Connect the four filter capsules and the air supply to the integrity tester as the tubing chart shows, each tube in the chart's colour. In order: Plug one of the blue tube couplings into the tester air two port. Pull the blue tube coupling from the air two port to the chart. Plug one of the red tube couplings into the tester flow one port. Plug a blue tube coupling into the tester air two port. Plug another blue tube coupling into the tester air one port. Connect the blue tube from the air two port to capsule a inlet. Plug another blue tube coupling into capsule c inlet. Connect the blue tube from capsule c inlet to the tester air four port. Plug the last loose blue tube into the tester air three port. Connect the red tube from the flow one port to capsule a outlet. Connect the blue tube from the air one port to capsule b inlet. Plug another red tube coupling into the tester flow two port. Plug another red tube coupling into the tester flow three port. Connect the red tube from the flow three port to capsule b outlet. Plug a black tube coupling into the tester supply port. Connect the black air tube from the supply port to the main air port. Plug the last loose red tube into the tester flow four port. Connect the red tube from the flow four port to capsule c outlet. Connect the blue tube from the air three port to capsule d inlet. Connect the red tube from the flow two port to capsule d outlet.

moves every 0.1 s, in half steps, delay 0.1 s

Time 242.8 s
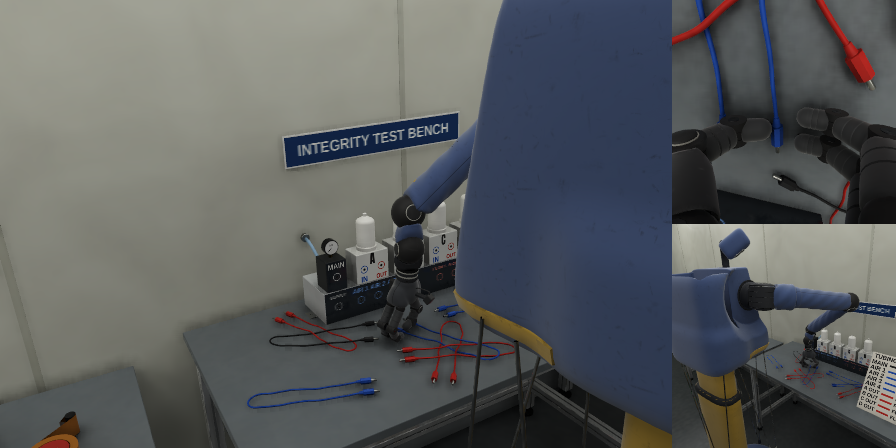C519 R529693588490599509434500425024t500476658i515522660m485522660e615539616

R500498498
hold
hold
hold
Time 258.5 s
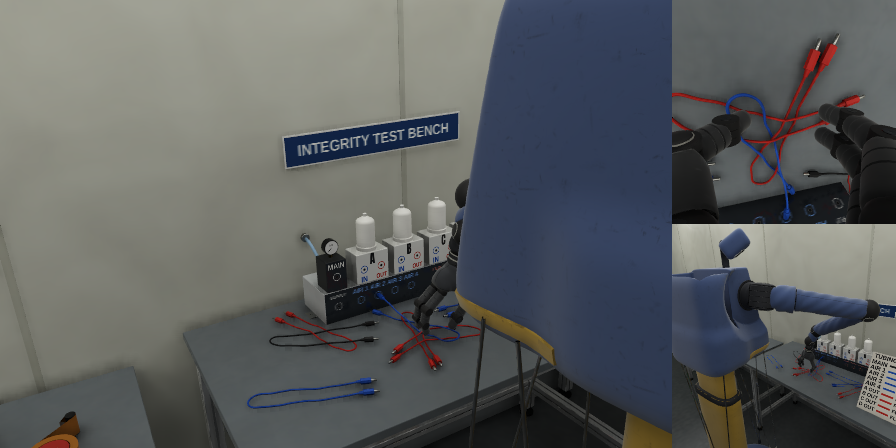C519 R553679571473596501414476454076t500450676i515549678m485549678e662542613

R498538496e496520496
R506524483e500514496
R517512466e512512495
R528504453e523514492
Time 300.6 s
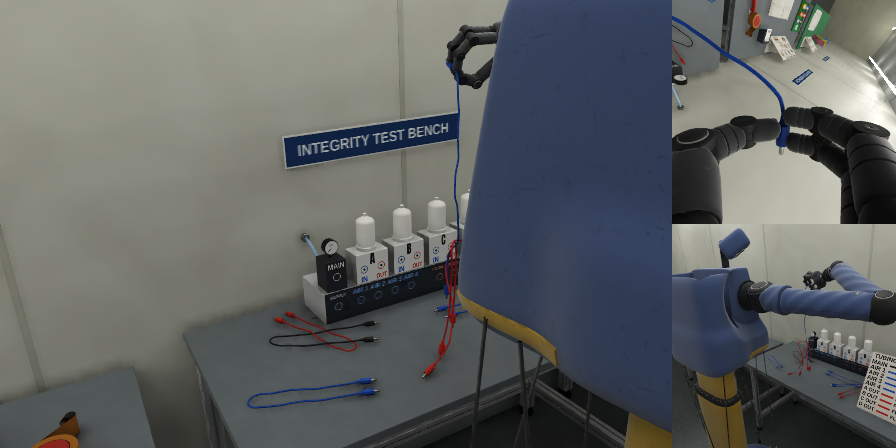C519 R561515573406532488478415451004t500485659i515508660m485513660e745514561

hold
hold
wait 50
R502522498492494497500
R506550501481486494500
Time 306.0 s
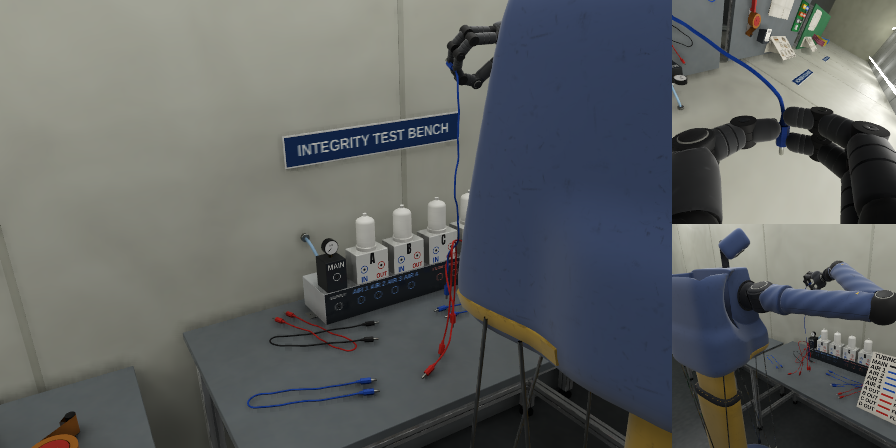C519 R561516573406532487478415452004t500485659i515509660m485513660e745514561

R511568505475482490500
R515574507475482488500
R521574506479484486500
R527570506485486485500
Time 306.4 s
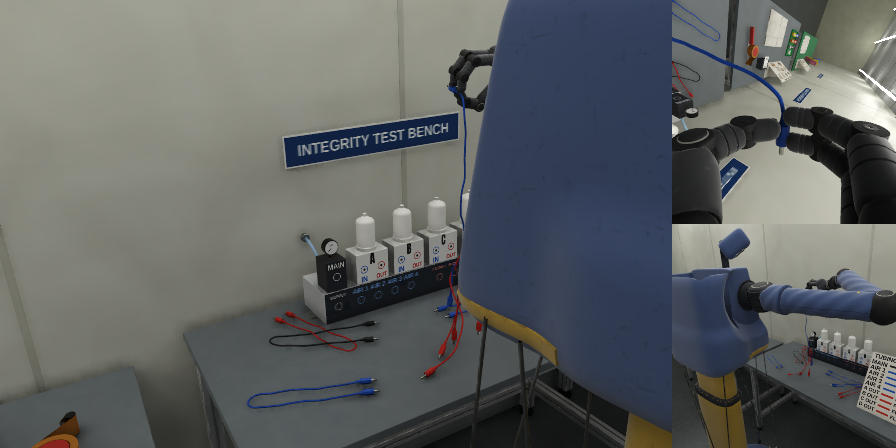C519 R564531575411534470477409464004t500485659i515508660m485513660e745515562

R533566507496492484500
R539564508508498483500
R545560506514502483500e518516474
R549558507519506484500
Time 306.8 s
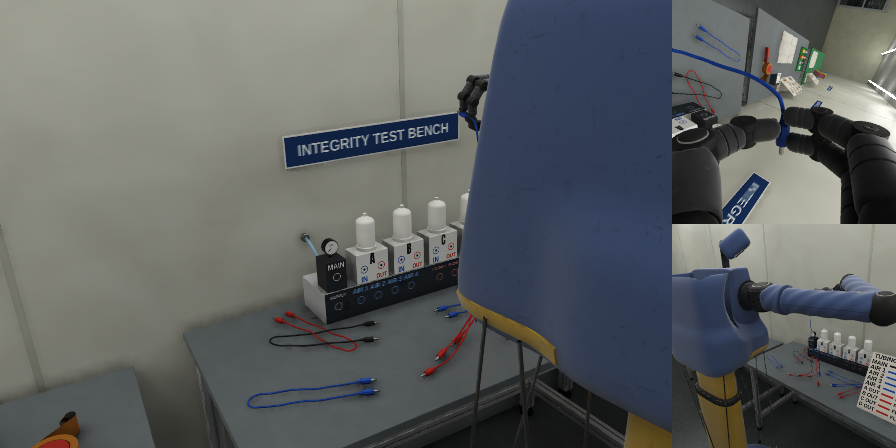C519 R573547577417545467468413463004t500485659i515508660m485513660e746516559

R551554511521506486500
R553556511519506484500
R551554509519506484500
R549556509519506484500
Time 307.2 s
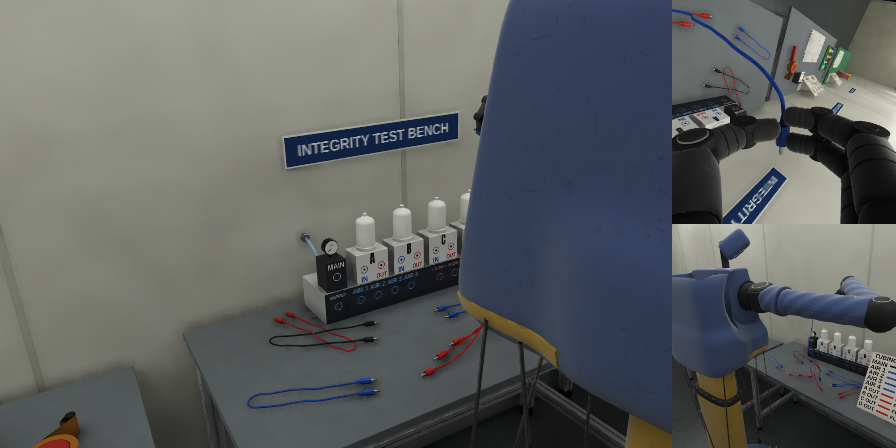C519 R583558580420555476459421455004t500485659i515508660m485513660e750518553

R549556509519504484500
R549556507516504482500e517508468
R549556507516504482500e517508468
R549556507516504480500e514506475
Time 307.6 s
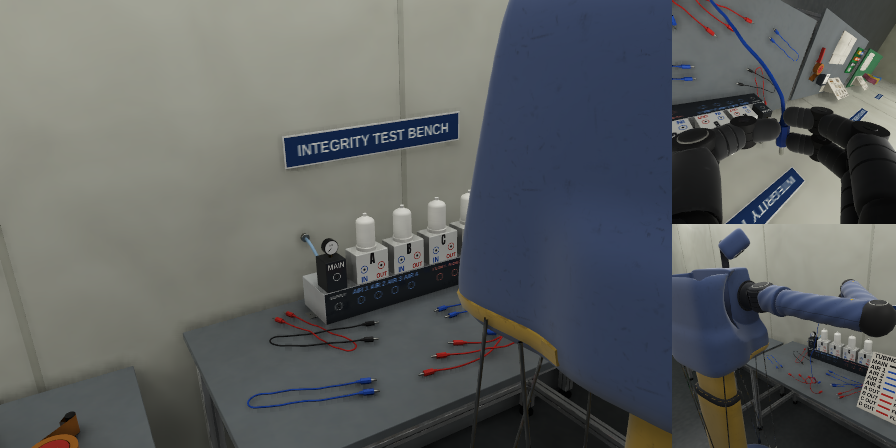C519 R593570583425565486450432447004t500485659i515509660m485513660e754520546

R549558507514504481500e512506477
R545554508514504483500
R539548504512502483500
R532538501509502485500
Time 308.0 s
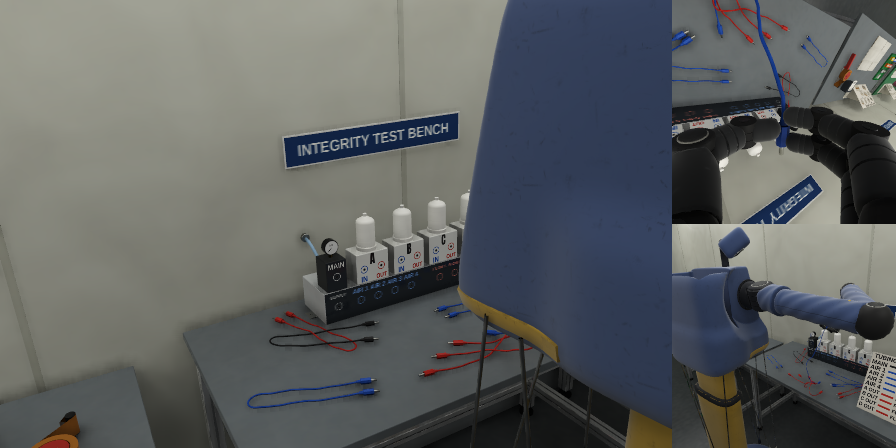C519 R604583586434575495441444442004t500485659i515509660m485513660e757520541

R518518500505502491500
Rt500519488i500485491m500484491
Rt500516490i500487492m500486493
Rt500515491i500488493m500487494
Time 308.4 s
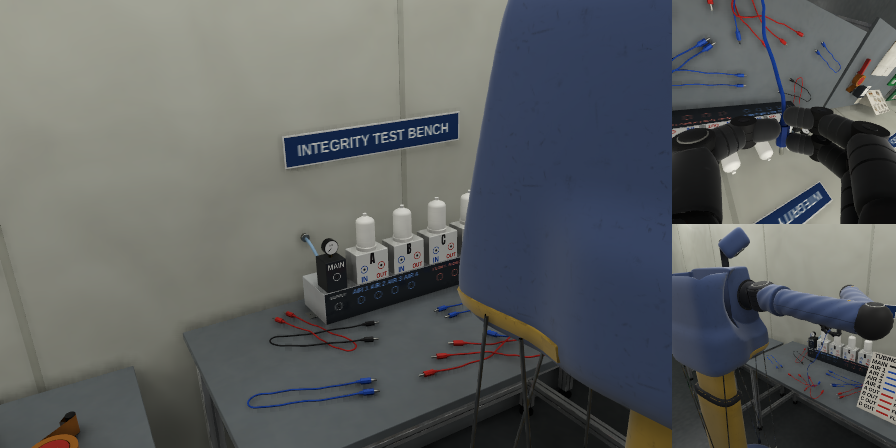C519 R607587586437578498438449440004t500485659i515509661m485513660e758520540

hold
hold
R498498498
R496498498
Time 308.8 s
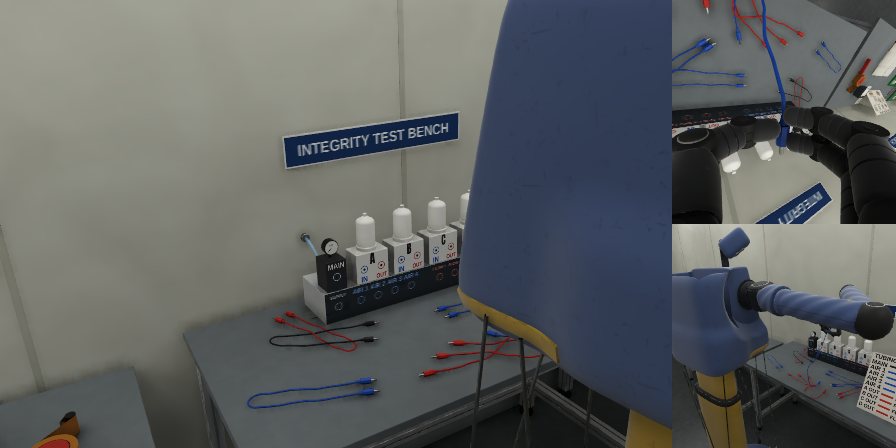C519 R607587586438578498438449440004t500485659i515509661m485513661e758520540

R496498498
R498498498
hold
hold
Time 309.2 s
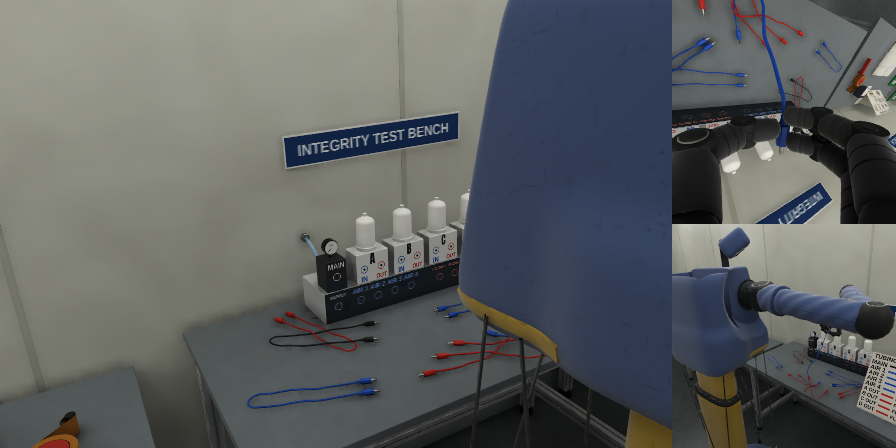C519 R607588587438578498438449440004t500485659i515509661m485513661e757520541

hold
hold
hold
hold
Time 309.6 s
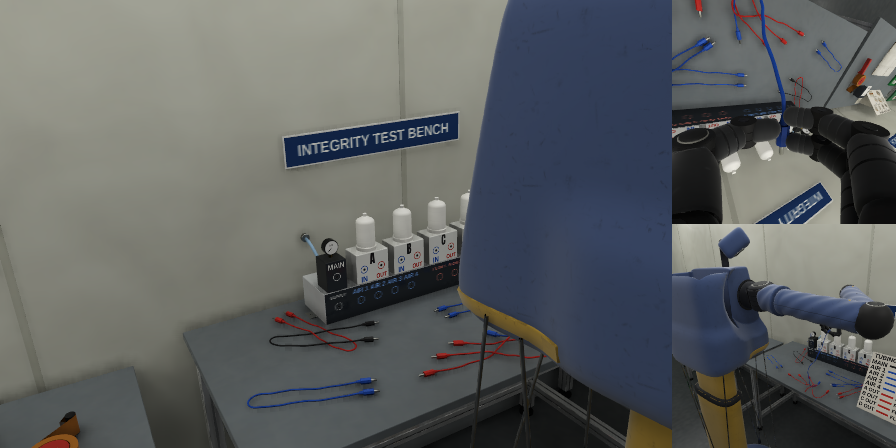C519 R607588587438578498438449440004t500485659i515509661m485513661e757520541

hold
hold
R526506498500510496500
R556514501499520492500
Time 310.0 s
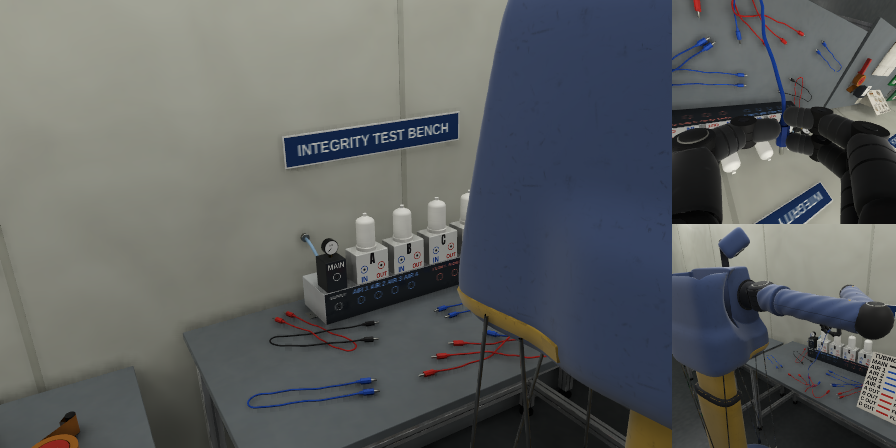C519 R607588587438578498438449441004t500485659i515509661m485513661e757520541

R589522504497530490500e538514410
R607532506495538488500m500487493e538514398
R613540509495542486500e533514400
R608542512494542482500t500517489i500486491m500485492e524502419
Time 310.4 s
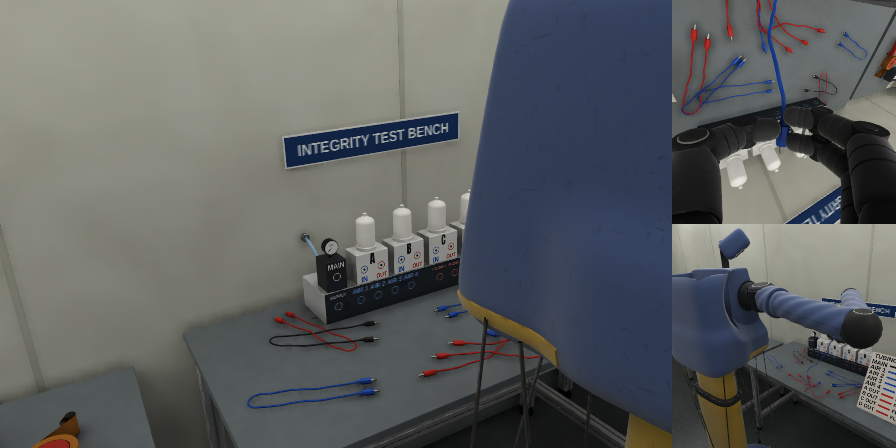C519 R630595589446583511420453462004t500485659i515509661m485513661e765523520

R604550512494542480500t500519488i500485490m500484491e516494438
R600558515492542479500t500520486i500483489m500482490e512494455
R596562515492544477500e508490473
R596568515490544475500e502484496
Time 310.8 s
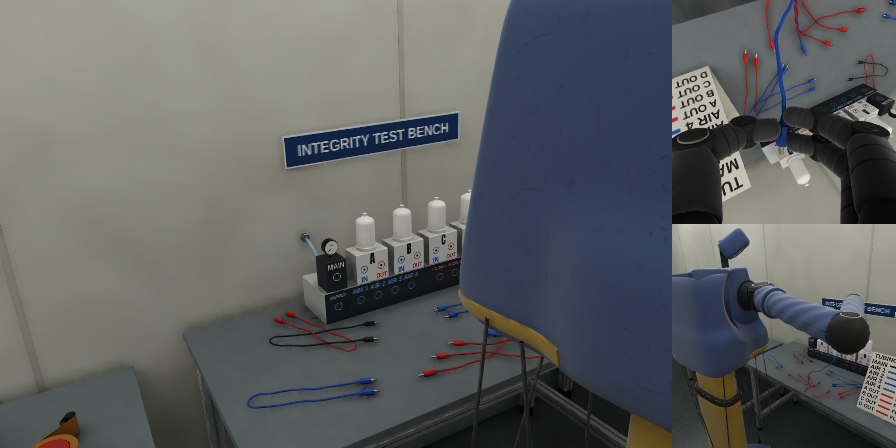C519 R649605592460589520409462487004t500485659i515509661m485513661e768522511

R594570517490544475500e497480512
R590574518488544475500e491486531
R584578518487544473500e487484551
R580584521485544471500e481484574
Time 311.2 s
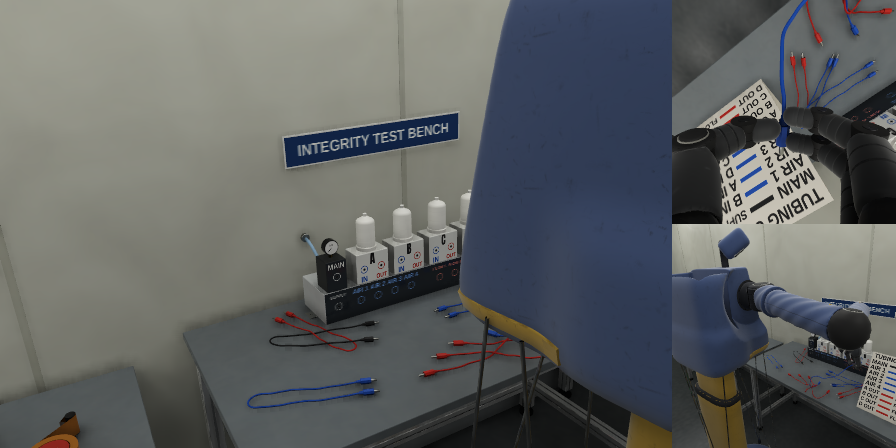C519 R669621596482596521404477519004t500485659i515509661m485513661e768519512

R570590521485544473500e474490587
R564596520488544477500e470494585
R556602519490544483500e471498579
R554604519495544488500e472500567
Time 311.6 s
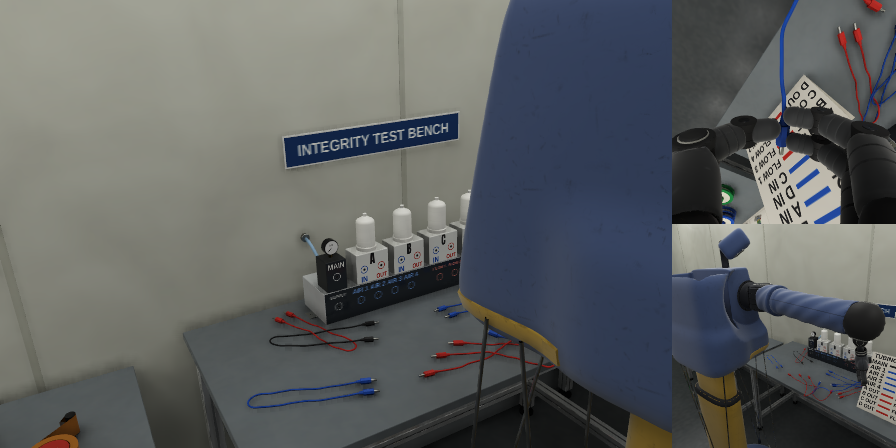C519 R685641600503599514413496550004t500485659i515509661m485513661e763517527

R552608519497544492500e476506561
R550608517500544496500
R550608517502544498500
R548602518502542500500
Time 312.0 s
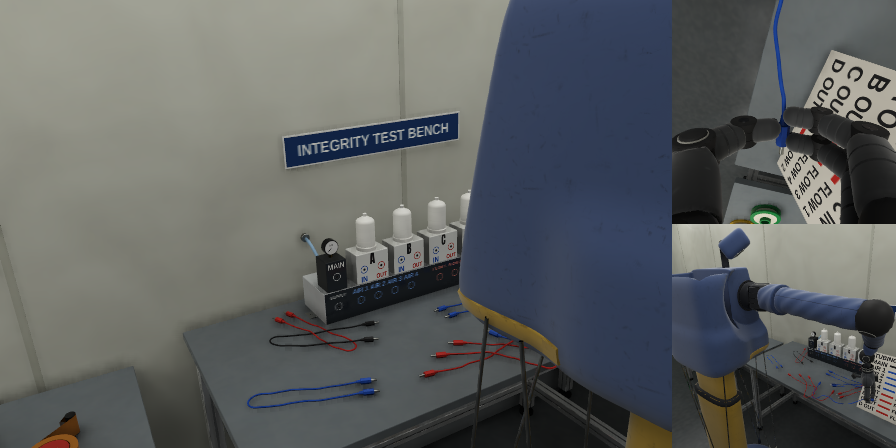C519 R696664605511599508434501575004t500485659i515508661m485513661e758517540

R540588514502532500500
R527572511502522500500
R515560505504514502500
R506550499
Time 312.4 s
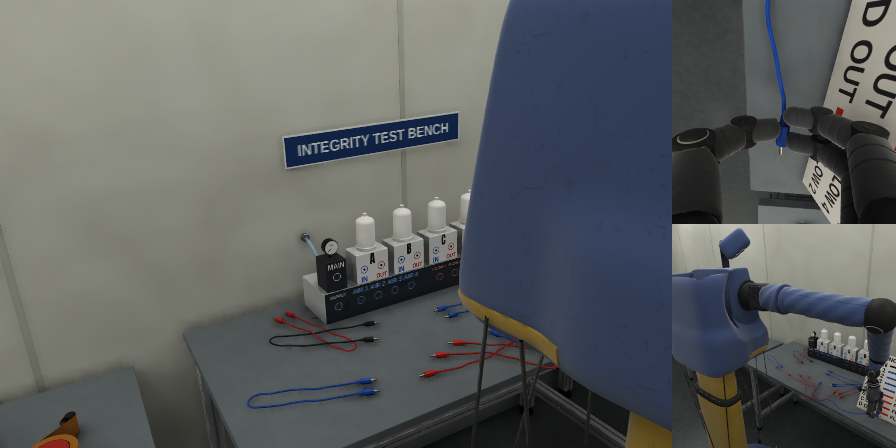C519 R704682608513599506451501587004t500485659i515508661m485513661e751519552

R500538496502502500500
R498528498
R498520496t500519487i500484490m500483491
R498514496t500516490i500487492m500486493
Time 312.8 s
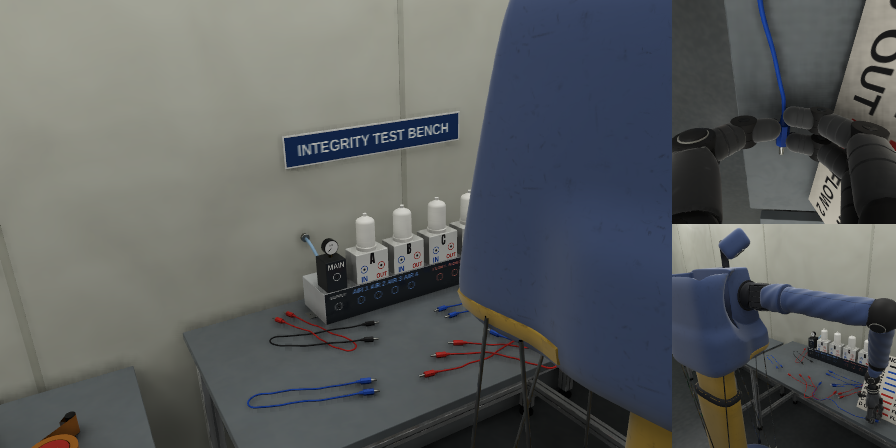C519 R705691608513599507453500588004t500485659i515508661m485513661e747520558

Rt500515491
R500500498
hold
hold
hold
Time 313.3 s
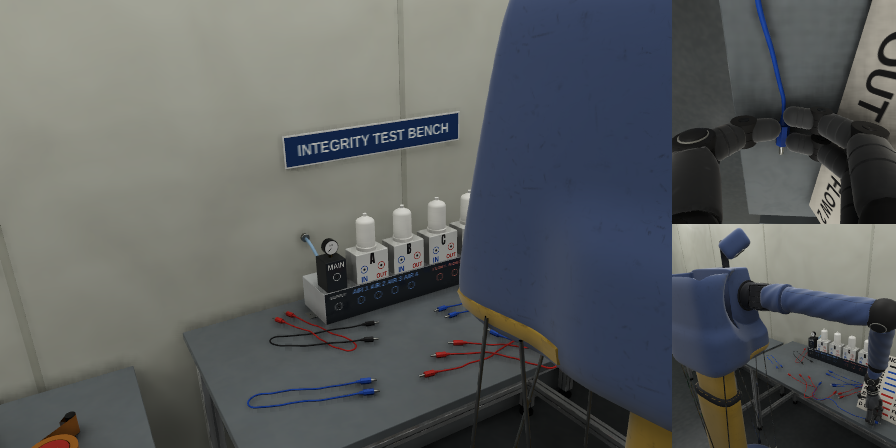C519 R704692608513599507453500588004t500485659i515508661m485513661e746521560

hold
R500496498
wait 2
R500496498i500488493m500487493
Rt500510493i500494495m500492495
Rt500499498i500505498m500502498
Rt500492501i500513499m500509499
Rt500490502i500514500m500510500
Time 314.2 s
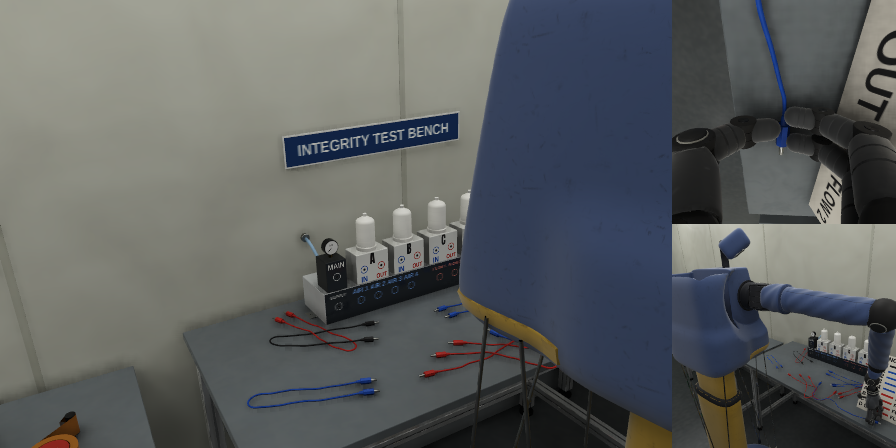C519 R704692608513599507453500588006t500484658i515511660m485514660e746521560

Rt500492501
Rt500497499i500504500m500503500
hold
hold
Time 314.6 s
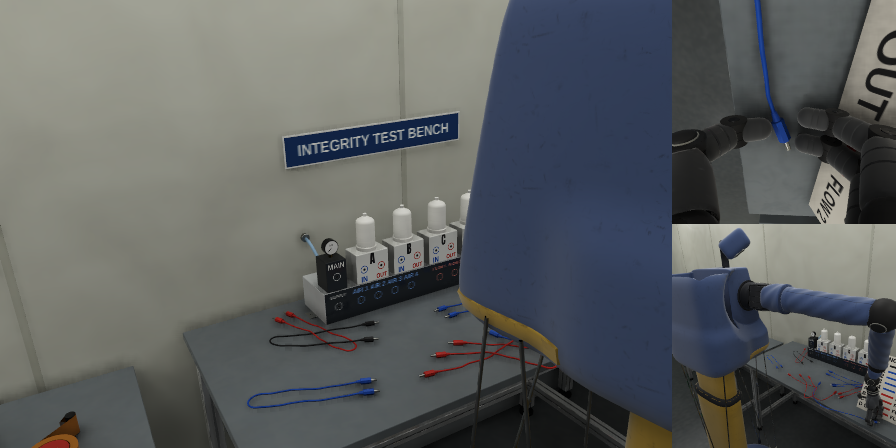C519 R704692608513599507453500588025t500476659i515523660m485523660e746521560

hold
hold
hold
hold
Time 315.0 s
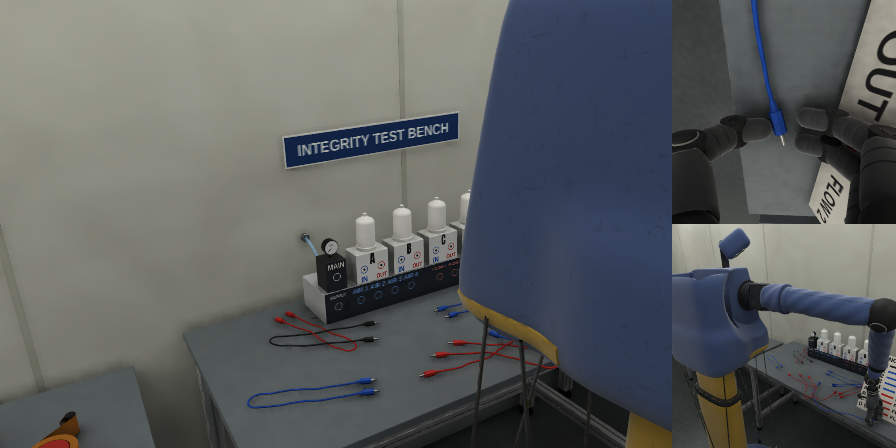C519 R704692608513599507453500588025t500476659i515522660m485523660e746521560

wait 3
R491474493500494500500
R475452488500482500500
R437454472500458500500
R400470459500434500500
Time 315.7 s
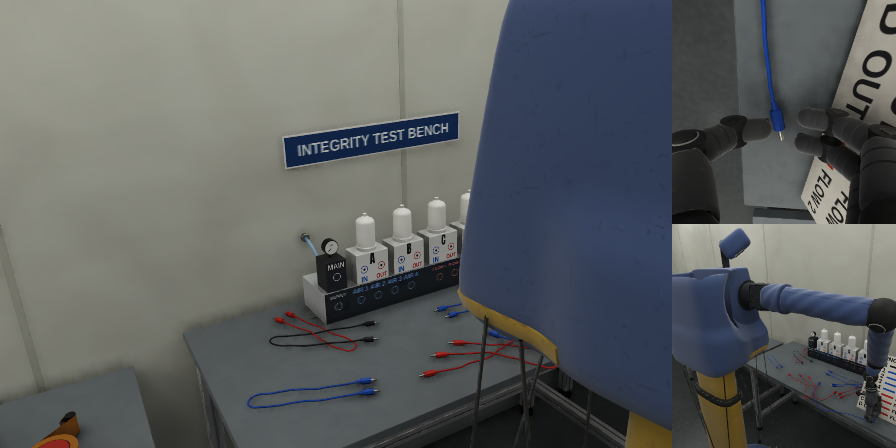C519 R701687607512599508445500583025t500476659i515522660m485523660e748520556

R381482451500420500500
R377484451500418500500
R375484452500418500500
R377484451500418500500
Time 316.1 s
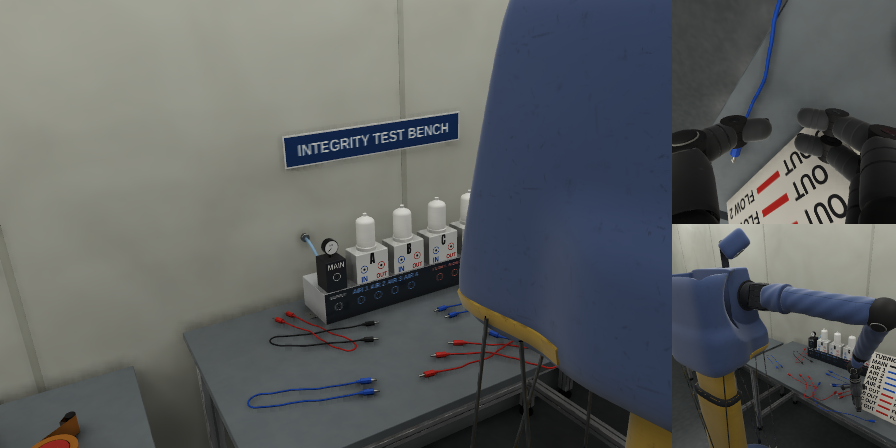C519 R676683598506599513409500541025t500476659i515522660m485523660e746520560

R377484451498420500500
R377486449498424500500
R373486454500426502500
R373488456500430502500
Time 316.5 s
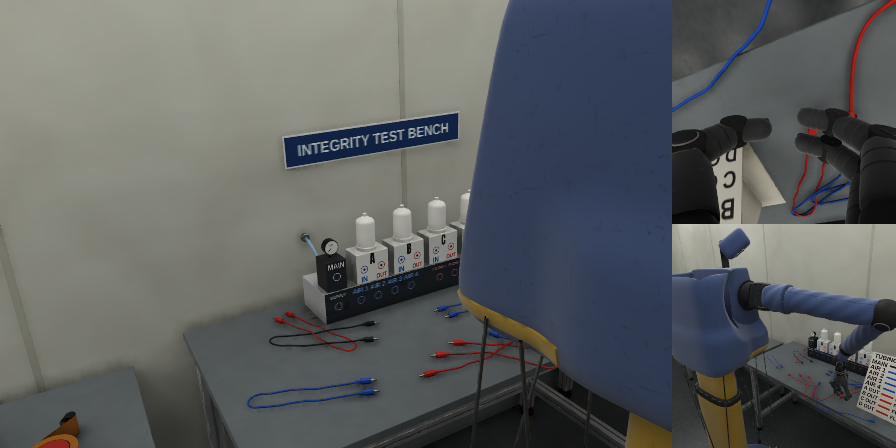C519 R650680588499599514401501484025t500476659i515522660m485523660e738524570

R373490456498434500500e428526571
R373490458500440500500e417524576
R371490458500442500500
R373492458498442500500
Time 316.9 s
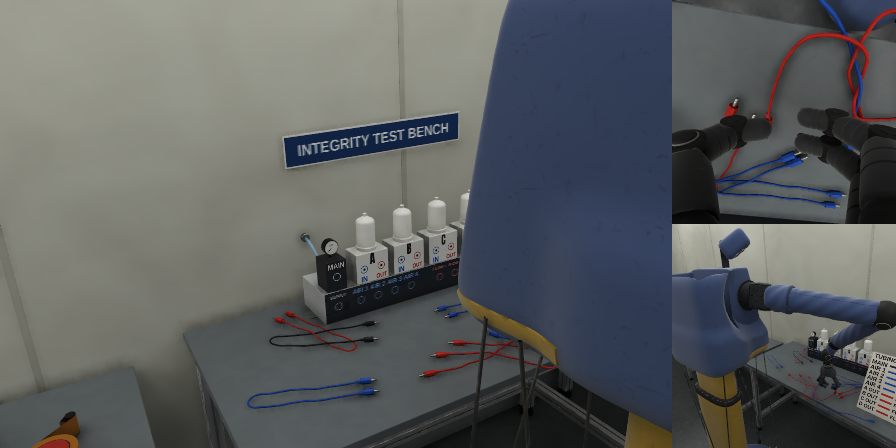C519 R624678579492599512419501441025t500476659i515522660m485523660e722530585

R373492458498442500500
R373490458500442500500e386526567
R371490458500442502500e375518564
R372492460500442500500
